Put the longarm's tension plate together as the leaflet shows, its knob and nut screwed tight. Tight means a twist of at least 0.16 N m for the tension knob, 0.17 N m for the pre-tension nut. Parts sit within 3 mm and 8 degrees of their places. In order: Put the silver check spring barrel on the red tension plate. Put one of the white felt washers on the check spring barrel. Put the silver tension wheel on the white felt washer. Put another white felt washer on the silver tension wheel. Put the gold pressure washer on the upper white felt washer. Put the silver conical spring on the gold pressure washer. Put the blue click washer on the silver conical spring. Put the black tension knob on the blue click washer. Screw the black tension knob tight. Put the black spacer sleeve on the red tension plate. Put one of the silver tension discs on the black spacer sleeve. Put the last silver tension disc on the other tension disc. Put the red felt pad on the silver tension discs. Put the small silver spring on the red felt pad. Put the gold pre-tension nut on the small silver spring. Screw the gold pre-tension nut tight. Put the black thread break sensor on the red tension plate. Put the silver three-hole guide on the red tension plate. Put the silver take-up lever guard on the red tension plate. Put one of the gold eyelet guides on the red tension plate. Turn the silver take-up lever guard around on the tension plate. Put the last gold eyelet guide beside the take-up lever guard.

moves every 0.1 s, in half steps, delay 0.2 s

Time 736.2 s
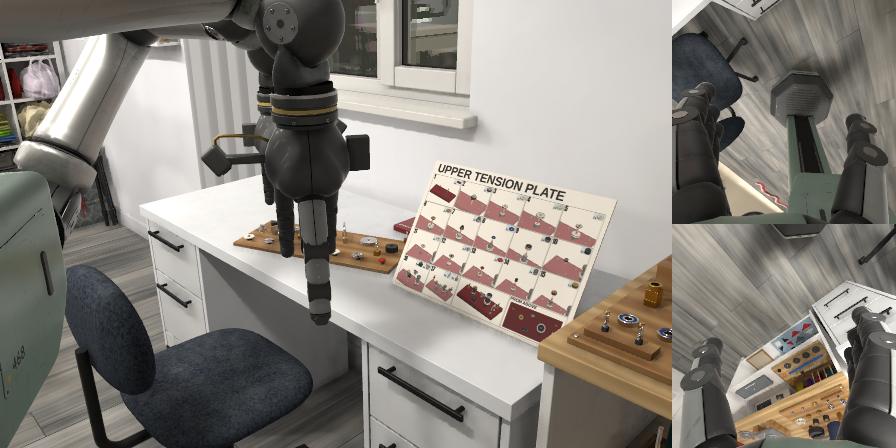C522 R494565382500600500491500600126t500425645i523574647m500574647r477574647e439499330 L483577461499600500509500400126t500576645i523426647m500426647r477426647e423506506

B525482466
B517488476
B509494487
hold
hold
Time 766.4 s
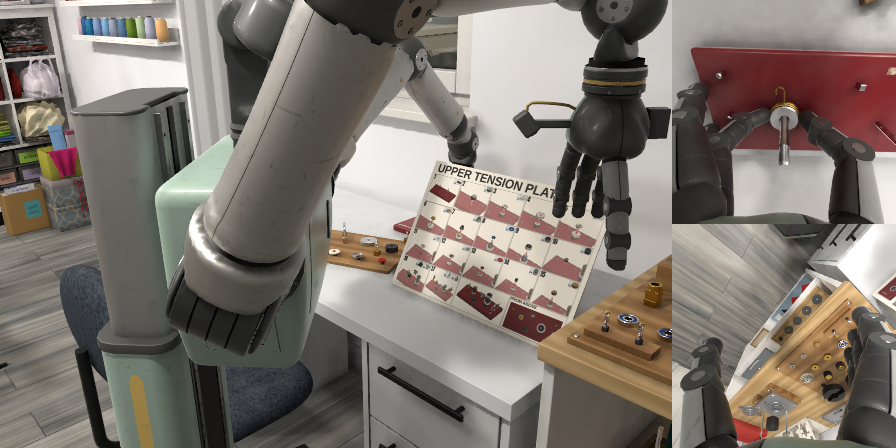C522 R570565408500600500512500599126t500425645i523574647m500574647r477574647e506499368 L576650623500600500439500579029t500524645i523421645m500478647r477422645e532533569

Lt500505500i500487492r500484490
Li500488491r500488491
Li500490492r500491493
Lr500494495
hold
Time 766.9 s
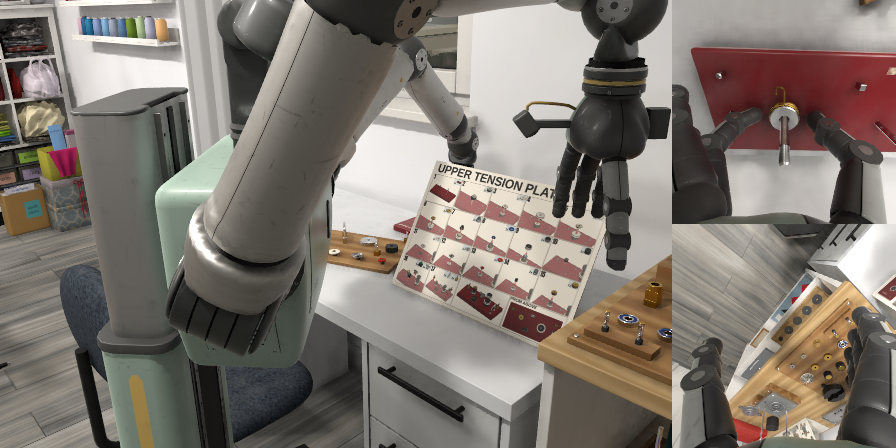C522 R570565408500600500512500599126t500425645i523574647m500574647r477574647e506499368 L576650623500600500439500579046t500533645i523405635m500469647r477404635e532533569

hold
L498490498i500499499r500497497e508500494
L498482498
L498468498
L498454498
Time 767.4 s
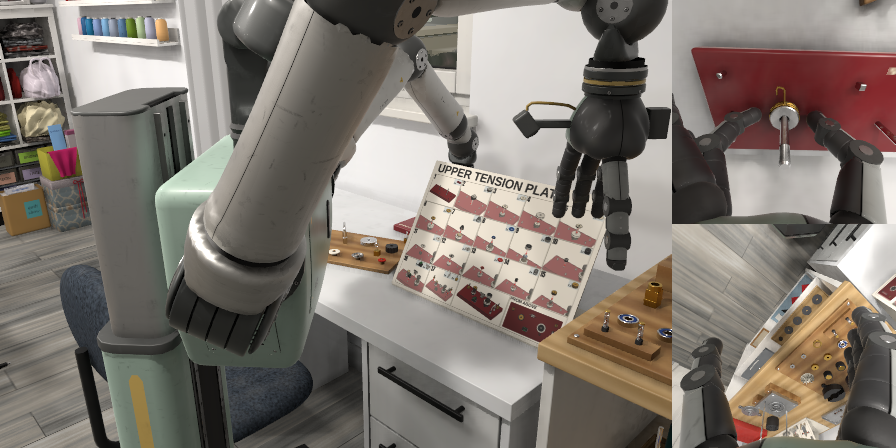C522 R570565408500600500512500599126t500425645i523574647m500574647r477574647e506499368 L577649623500600500439500579046t500533645i523398630m500469647r477401632e533533568

L492444500
L482444501500502500500
L460456501500510500500
L438468504500516500500
L422478507500520500500
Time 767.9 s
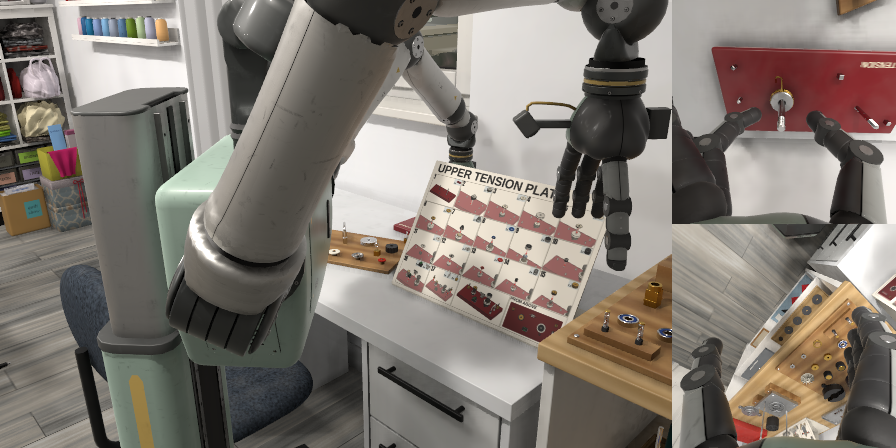C522 R570565408500600500512500599126t500425645i523574647m500574647r477574647e506499368 L575638623500600500439500579046t500533645i523398629m500469647r477400631e529526566

L416484509500522500500e480474491
L412488507500522500500
L412490503500520500500
L414492495500518500500
L416496487500516502500
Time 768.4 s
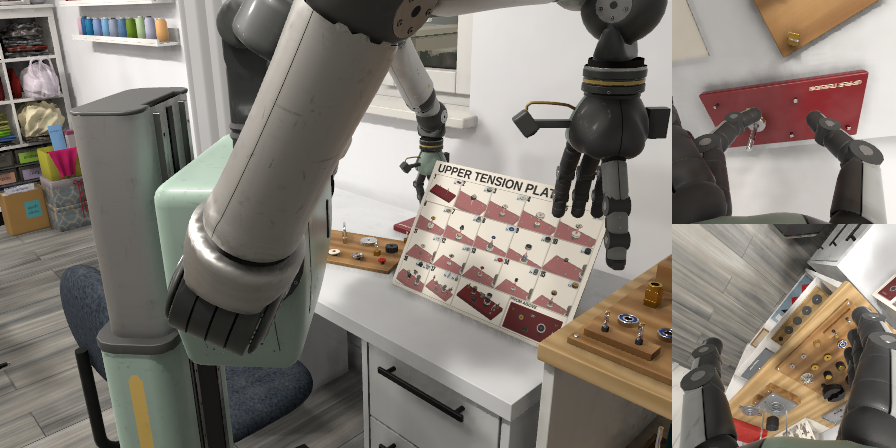C522 R570565408500600500512500599126t500425645i523574647m500574647r477574647e506499368 L553632625501600500457500590046t500533645i523398629m500469647r477400631e520515563

L417500477500514502500e472476489
L417502469500512500500e438470500
L417502463500512500500e404468509
L415502461500512500500e386474514
L415502461500512502500e378484516
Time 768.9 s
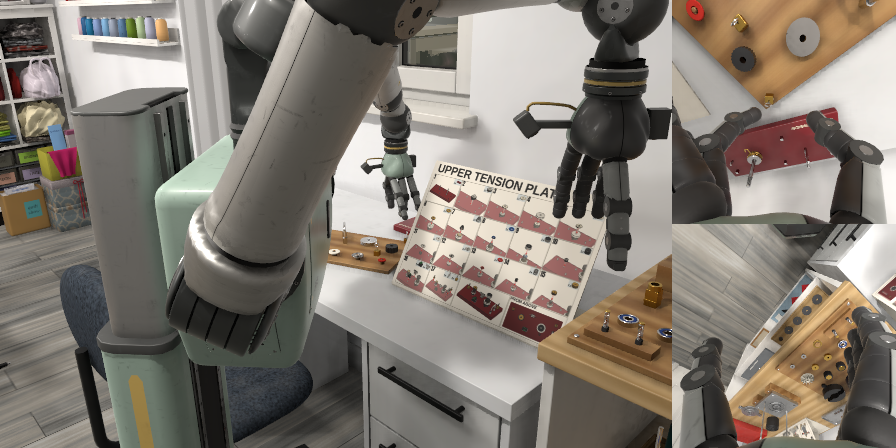C522 R570565408500600500512500599126t500425645i523574647m500574647r477574647e506499368 L532632621501600500468500595046t500533645i523398629m500469647r477400631e511509561

L417504463500512502500e368498517
L423506465500512502500e363514519
L429504466500510502500e359532519
L437504468500510502500e362546517
L445506474500508502500e374562516
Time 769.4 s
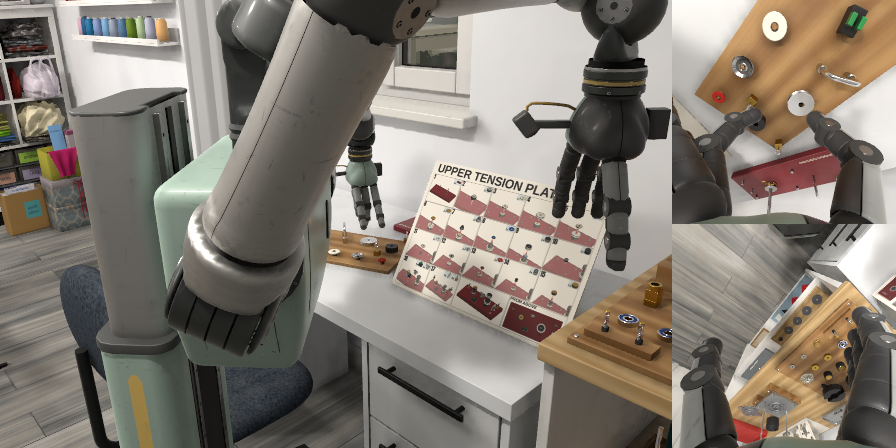C522 R570565408500600500512500599126t500425645i523574647m500574647r477574647e506499368 L510634612501600500480500598046t500533645i523398629m500469647r477400631e476507565

L449508478500506502500e381578518
L459520481500506500500e411576517
L469534485e453554516
L482542493500502502500e491532518
L492542498
